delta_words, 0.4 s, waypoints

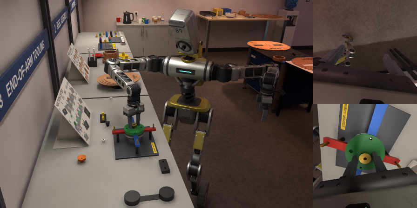R -106 762 1316, 0 100 0, -75 0 -66, 42. L 599 690 1334, 0 100 0, -21 0 -98, 110. Base. Camera 877, 1 43 90, 100 -2 0

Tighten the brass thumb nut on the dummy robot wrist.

R left 1 ccw 49 L right 0 B500500500
